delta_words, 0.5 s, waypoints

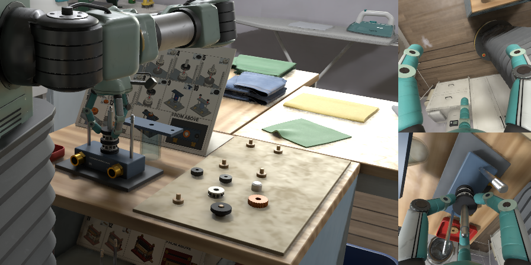R -177 459 1322, 0 100 0, -52 0 -85, 37, tips 0 -25 146, 23 13 146, -25 14 146. L -613 253 1231, 0 100 0, 99 0 -15, 142, tips 0 82 147, 71 -41 147, -71 -41 147. Base. Camera 1429, 2 33 95, 100 -7 0

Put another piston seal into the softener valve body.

R down 2 near 1 close 20t500509497i486493495m515493495 L right 0 B500500500
